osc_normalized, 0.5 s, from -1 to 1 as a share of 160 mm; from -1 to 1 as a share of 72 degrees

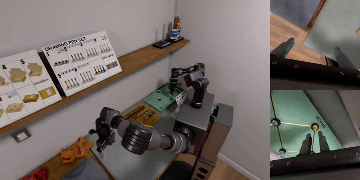R 357 -569 96, -1 0 -100, -74 67 1, 20. L 446 448 360, 0 0 -100, 0 -100 0, 110. Base. Camera 7 826 1201, 42 -69 -59, -87 -49 -4

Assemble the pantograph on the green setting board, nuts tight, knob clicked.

[0.061, 0.103, 0.033, 0.001, 0.000, 0.020, 0.63, 0.000, 0.000, 0.000, 0.000, 0.000, 0.000, -1.00, 0.000, 0.000, 0.000]
